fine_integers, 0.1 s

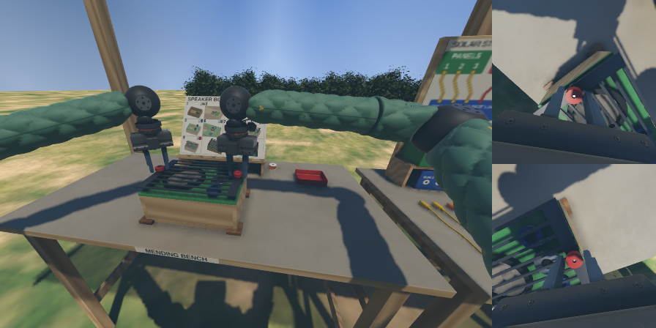R 614 66 149, 0 0 -100, -26 -97 0, 36. L 636 338 150, 0 0 -100, 57 -82 0, 36. Camera 153 10 397, 90 6 -42, 7 -100 0
61447,6585,14883,31102,-4094,-30,3606,63573,33827,14960,29982,9370,9,3609

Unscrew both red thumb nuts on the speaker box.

61454,6569,14943,29196,-11502,79,3606,63589,33821,14987,31349,1836,-8,3609
